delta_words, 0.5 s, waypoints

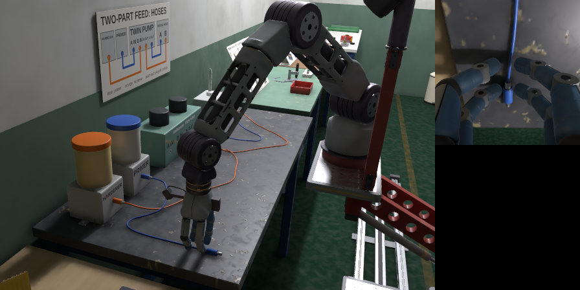R -26 626 845, 1 100 1, 28 -1 96, 15, tips 18 -16 146, 18 16 146, -18 16 146, -18 -15 146. Base. Camera 654, 1 39 92, 100 -4 0

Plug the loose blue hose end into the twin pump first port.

R down 7 tipaway 0 open 1i500500500m500500500r500500500 B500500500
